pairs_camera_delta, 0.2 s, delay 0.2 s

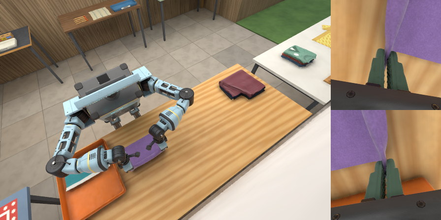R -220 370 968, 15 64 76, 51 61 -61, 4. L -21 259 1024, 14 64 76, -51 -61 61, 6. Base. Camera 1874, -8 -56 -82

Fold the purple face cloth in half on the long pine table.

R: position x=-1 y=-1 z=+0 rotation rx=-0.2 ry=+0.1 rz=+0.0 grip=-4 | L: position x=-1 y=-1 z=+0 rotation rx=-0.1 ry=+0.1 rz=+0.0 grip=+1 | base forward=-68 left=+2 turn_left=+0.0
